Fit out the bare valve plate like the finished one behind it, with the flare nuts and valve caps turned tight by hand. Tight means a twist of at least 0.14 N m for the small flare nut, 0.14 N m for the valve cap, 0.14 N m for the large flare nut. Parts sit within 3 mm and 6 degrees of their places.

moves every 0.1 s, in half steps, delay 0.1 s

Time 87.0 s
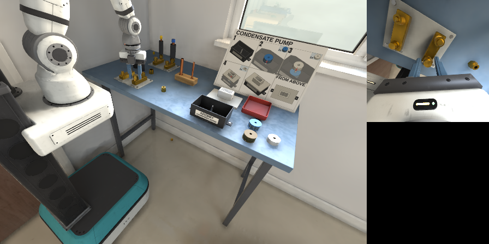C540 R449601441499600499597501526034e422459410

R500500500500396500500
R500500500500396500500
R500500500500394500500
R500500500500394500500
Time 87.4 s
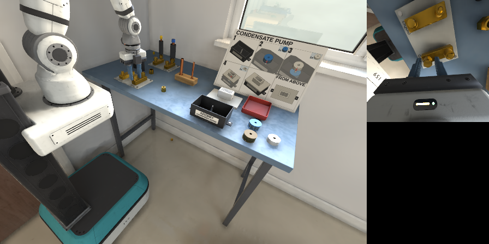C540 R449601442500600499561501579034e422459410

R499500498500396500500
R499500498500396500500
R499500498500394500500
R500500500500394500500
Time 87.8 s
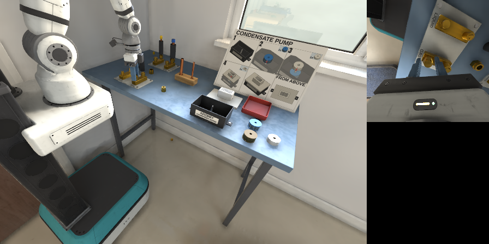C540 R448602442501600500491500600034e422459410

R500500500500396500500
R500498500500396500500
R500498500500394500500
R501498502500394500500
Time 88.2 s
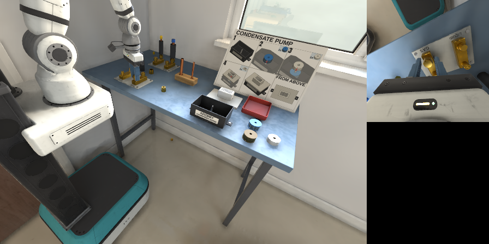C540 R447601442501600500420500560034e421459410

R503500501500396500500
R501500502500396500500
R500500500499394498500
R500500500499394498500
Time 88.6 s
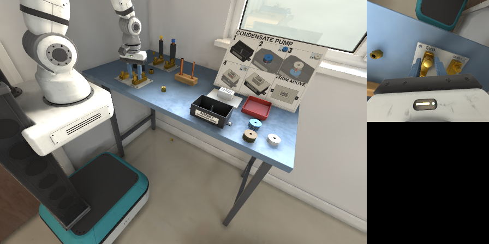C540 R447601442500600501400500499034e422459410

R499500498500396500500
R499500498500396500500
R499500498500396500500
R500500500500394500500
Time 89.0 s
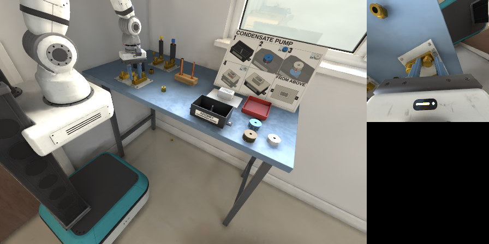C540 R447601441500600501428501431034e422459410

R500500500500396500500
R500500500500406500500
R500498500500420500500
R500498500500442500500
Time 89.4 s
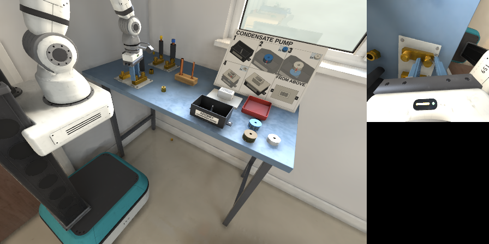C540 R447602441499600501489501401034e422459410

R500500500500462500500
R500500500500482500500
R500500500500494500500
hold
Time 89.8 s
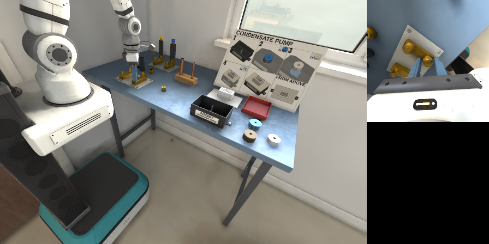C540 R447601441499600500513500401034e422459410

hold
R500500500500500500496
hold
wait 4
R500500500500500500496
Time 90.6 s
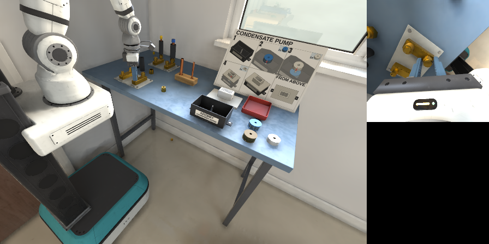C540 R447601441499600500513500401030e422459410

hold
R500500500500500500496
hold
R500500500500500500496
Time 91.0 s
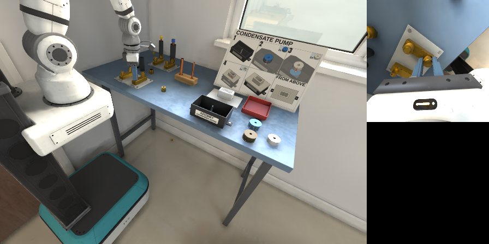C540 R447602441499600500513500401023e422459410

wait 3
R502500499500500500496
hold
hold
R502500499500514500500
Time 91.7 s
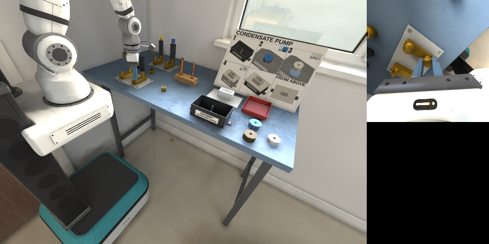C540 R447602441499600500513500401021e422459410

R502500499500536500500
R502500499500554500500
R502502499500562500500
R502502499500562500500
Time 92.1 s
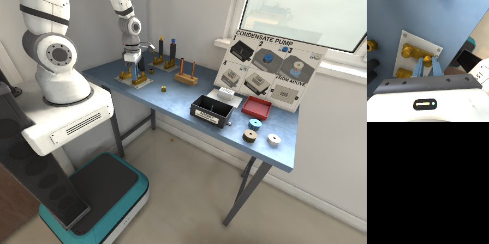C540 R447602441499600501481500402021e422459410

R502502499500562500500
R502502499500562500500
R502502499500562500500
R502502499500562500500
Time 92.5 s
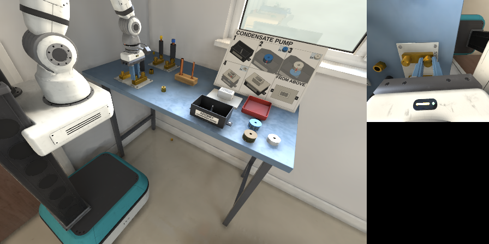C540 R447602441500600501442500419021e422459410

R502502499500562500500
R501502497500562500500
R501502497500564500500
R501500497500564500500
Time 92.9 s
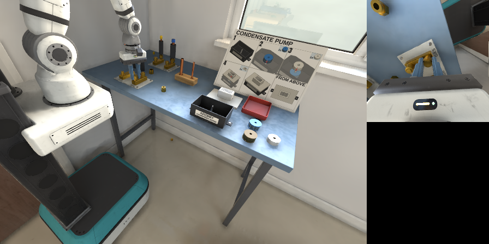C540 R447602442500600501413500451021e422459410

R501502497500562500500
R501502497500562500500
R501502497500562500500
R501502497500562500500
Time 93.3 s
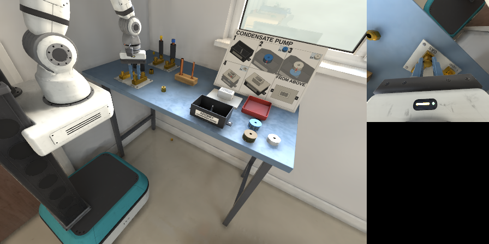C540 R447602442500600501400500498021e422459410

R499500498500562500500
R499502498500562500500
R499502498500562500500
R499502498500562500500
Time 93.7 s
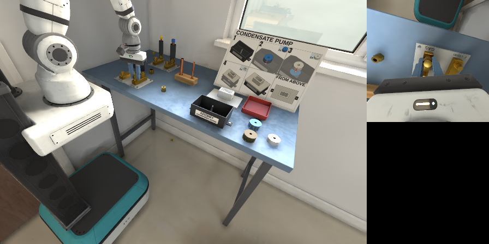C540 R447602442501600501407500536021e422459410

R499500498500562500500
R499502498500562500500
R499502498500562500500
R499502498500562500500
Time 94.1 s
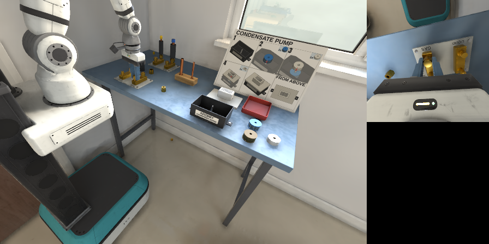C540 R448602442501600500435500576021e422459410

R499500498500562500500
R499502498500562500500
R499502498500560500500
R499500498500560500500
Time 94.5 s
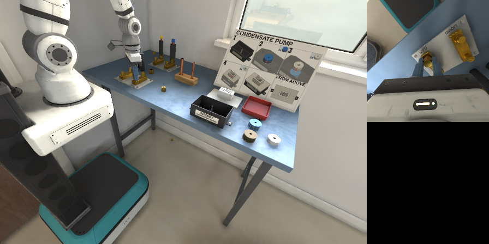C540 R448602442501600500473500596021e422459410

R499502498500562500500
R499502498500562500500
R499500498500560500500
R499502498500560500500
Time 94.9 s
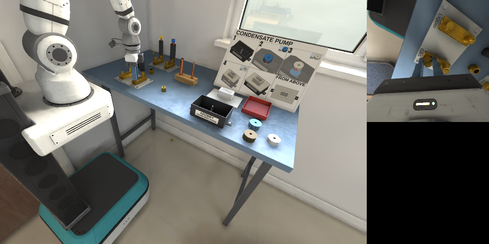C540 R448602442501600500511500599021e422459410

R499502498500562500500
R499500498501562502500
R499500498501560502500
R499502498500560500500
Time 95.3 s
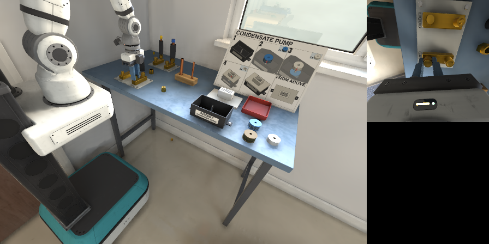C540 R449602442500600500556500583021e422459410

R500502500500560500500
R500502500500562500500
R500502500500562500500
R500500500500560500500
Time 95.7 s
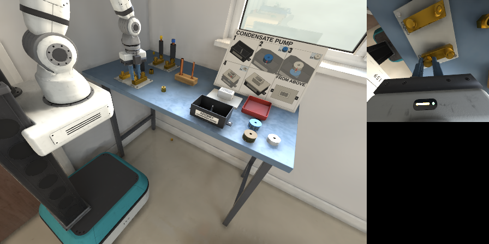C540 R449602442500600499583500555021e422459410

R500500500500560500500
R500502500500560500500
R500502500500562500500
R500502500500562500500
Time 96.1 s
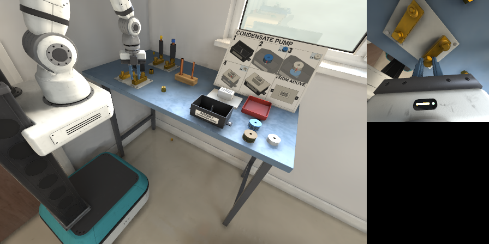C540 R449602441500600499599500515021e422459410

R500500500501560502500
R500500500501560502500
R500502500500562500500
R500502500500548500500
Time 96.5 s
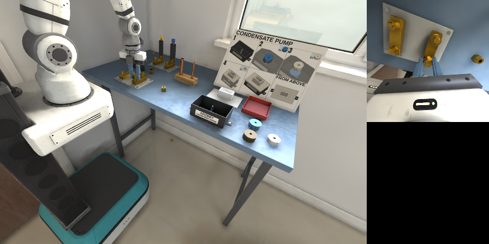C540 R448602441499600500596501472021e422459410

R500502500500524500500
hold
hold
R500500500500500500500
hold
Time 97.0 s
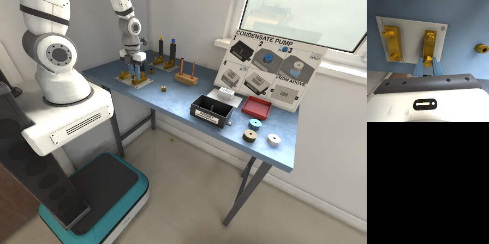C540 R448602441499600500592501461021e422459410

hold
hold
R500500500500500500515
R500500500500500500513
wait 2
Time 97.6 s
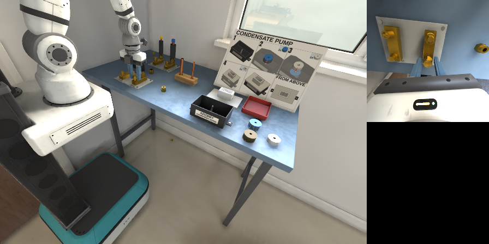C540 R448602441499600500592501461035e422459410

hold
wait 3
R500498500500456500500
R500498500500412500500
R500500500500390500500
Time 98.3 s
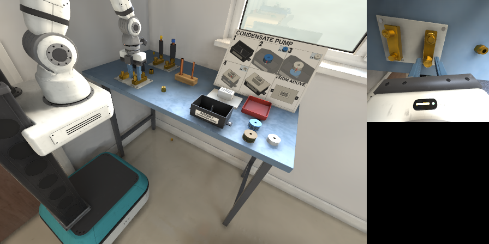C540 R448602441499600500598501480034e422459410

R502500499500390500500
R500500500500390500500
R500500500500390500500
R500500500500390500500
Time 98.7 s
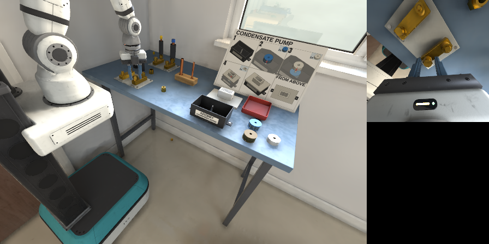C540 R449602442500600499583500555034e422459410

R500500500500390500500
R499500498500390500500
R499500498500390500500
R500500500500390500500
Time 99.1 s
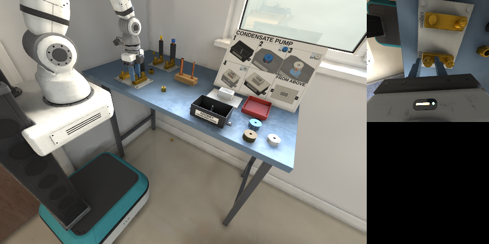C540 R448602442501600500520500598034e422459410

R500498500500390500500
R500498500500388500500
R500498500500390500500
R500500500499402498500
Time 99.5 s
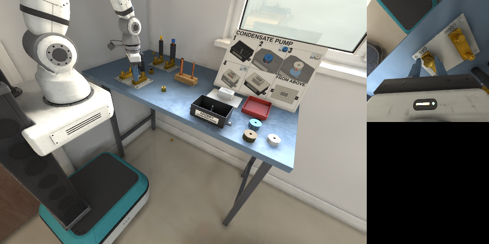C540 R448602442501600500445500583034e422459410

R500500500499416498500
R500500500500438500500
R500500500500460500500
R500500500500480500500
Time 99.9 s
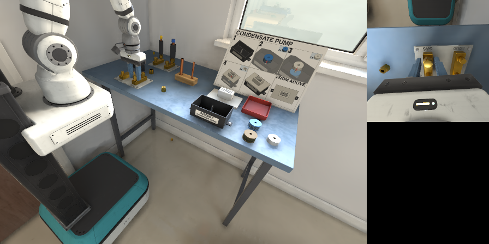C540 R447602442501600500410501543034e422459410

R500500500
hold
hold
R500500500500502500496
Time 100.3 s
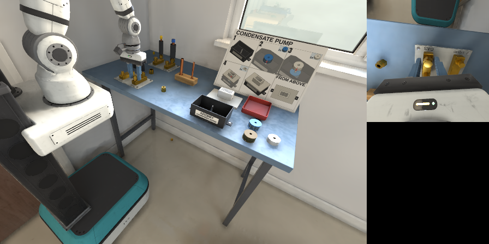C540 R447602442501600500407501538034e422459410

hold
R500500500500500500496
R500500500500500500496
R500500500500500500496
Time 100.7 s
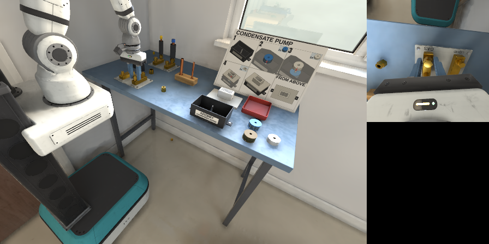C540 R447602442501600500408501538030e422459410

hold
R500498500500500500496
hold
R500500500500500500496
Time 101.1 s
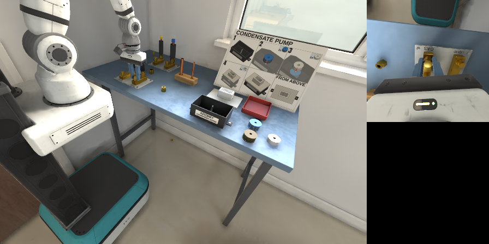C540 R447602442501600500408501538022e422459410

hold
R500500500500500500496
R500500500500500500505
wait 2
R500500500500508500500
R500502500500522500500
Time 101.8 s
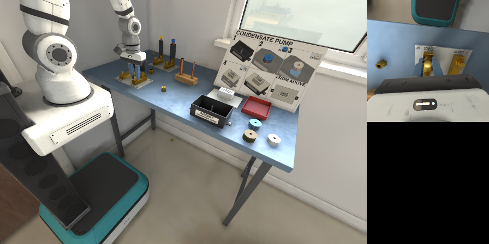C540 R447602442501600500408501539021e422459410

R500502500500532500500
R500502500500536500500
R502502499500536500500
R502502499500538500500
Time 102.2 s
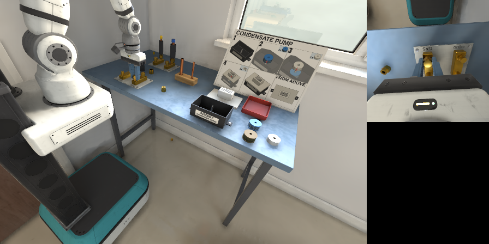C540 R447602442501600500419501558021e422459410

R502502499500538500500
R502502499500538500500
R502502499500536500500
R502502499500536500500
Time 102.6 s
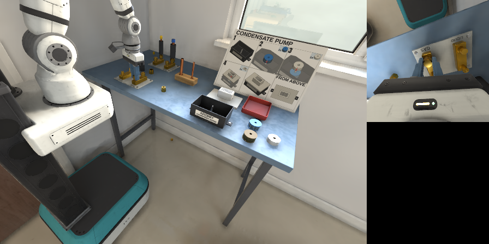C540 R448602442501600500437501577021e422459410

R502500499500538500500
R502502499500538500500
R502502499500536500500
R502502499500536500500
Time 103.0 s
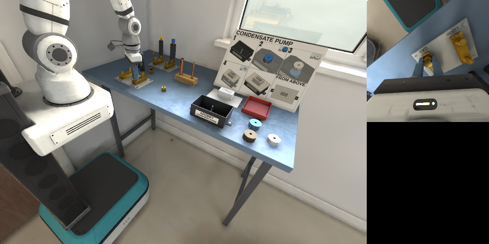C540 R448602442501600500459501591021e422459410

R502500499500538500500
R502502499500538500500
R502502499500538500500
R502502499500538500500
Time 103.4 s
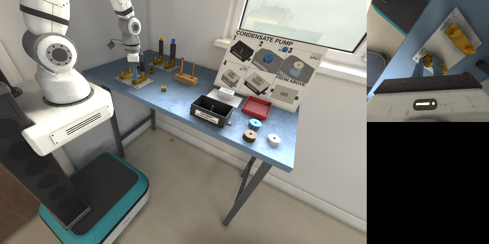C540 R448602442501600499483501599021e422459410

R502500499500536500500
R502502499500536500500
R502502499500538500500
R502502499500538500500
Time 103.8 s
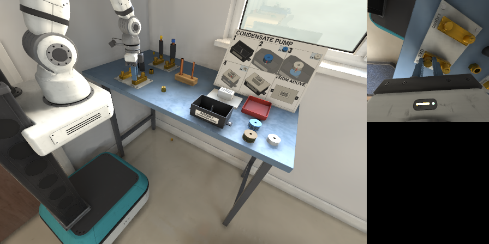C540 R448602442501600499513501599021e422459410

R502500499500536500500
R502502499500536500500
R502502499500538500500
R502502499500538500500
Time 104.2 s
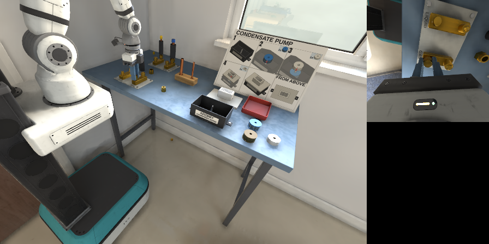C540 R448602442500600499535501594021e422459410

R502500499500538500500
R502502499500538500500
R502502499500532500500
R502502499500524500500
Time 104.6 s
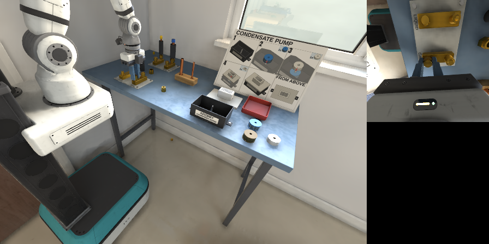C540 R448602442500600499557501582021e422459410

R500500500500496500500
hold
hold
hold
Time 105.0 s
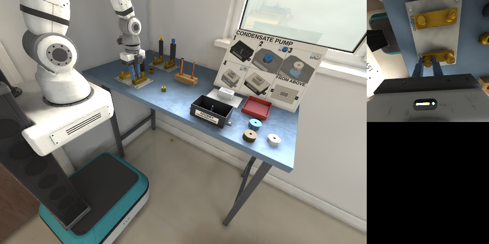C540 R448602442500600499558501581021e422459410

hold
R500500500500502500500
R500500500500506500500
R500498500500508500500
R500498500500510500500
R500498500500508500500
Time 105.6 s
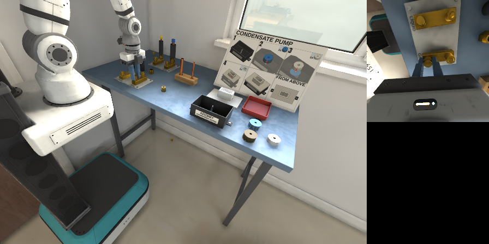C540 R448602442500600499562501579021e422459410

hold
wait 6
R500496500500502500515
hold
hold
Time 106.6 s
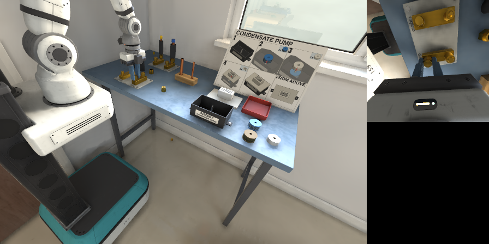C540 R448602442500600499563501578025e422459410

hold
hold
hold
hold
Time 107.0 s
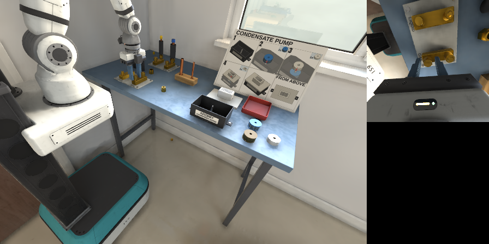C540 R448601442500600499563501578036e421459410

hold
hold
hold
R499502498
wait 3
R502476499500498500500
R504452500500496500500
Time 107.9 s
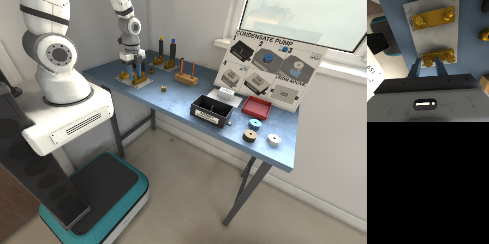C540 R448601442500600499563501578036e421459409

R508428498500494500500
R514420497500492500500
R524428486499486498500
R535448473500478496500
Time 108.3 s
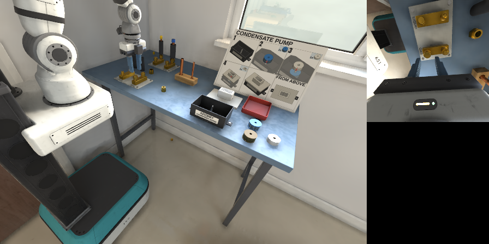C540 R451587441500600499559500581036e411455396

R548470464498472492500
R558482461498470492500
R562488456497468490500
R564488450497468490500
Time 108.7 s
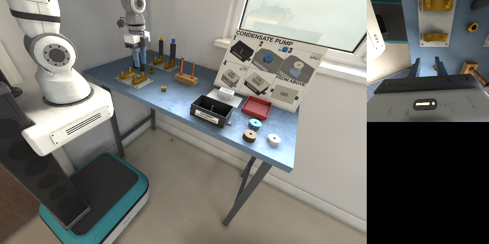C540 R462580433506600499539498592036e409454391

R563488449499468489500
R566490449499468489500
R567490451497468490500
R566488454497468490500
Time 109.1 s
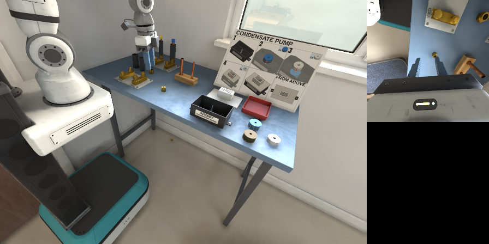C540 R474578424512599500520497598036e410454389

R564488455497468490500
R561490454499468489500
R563490453499468489500
R563490453498470492500
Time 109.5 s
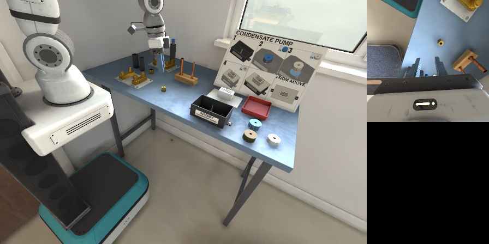C540 R488575413519598504494498600036e413454388

R560490455498470492500
R553492459498472492500
R541494468498480492500
R528498477499486494500
